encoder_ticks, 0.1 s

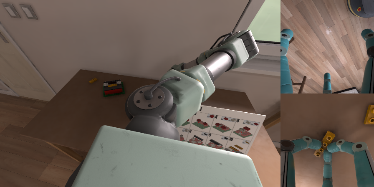R joints 78 133 -128 105 -107 49 -93, -44 -616 777, 0 0 -100, -63 -78 0, 10, tips 0 -22 133, 7 5 133, -7 5 133. L joints 110 38 66 113 -71 -115 -27, 51 606 1086, 0 0 -100, 0 -100 0, 142, tips 0 82 147, 71 -41 147, -71 -41 147. Torso joints 365. Base. Head -78 47. Camera 38 -79 1399, 14 -66 -73, -98 -21 0
2930,3564,588,3246,829,2604,994,10,0,-22,133,7,5,133,-7,5,133,3300,2485,2799,3331,1245,738,1741,142,0,82,147,71,-41,147,-71,-41,147,365,0,0,2048,1163,2585

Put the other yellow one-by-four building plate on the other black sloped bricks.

2855,3575,719,3299,854,2678,1050,0,0,-14,129,-1,-1,126,1,0,126,3296,2485,2805,3334,1248,741,1738,142,0,82,147,71,-41,147,-71,-41,147,368,0,0,2048,1163,2585
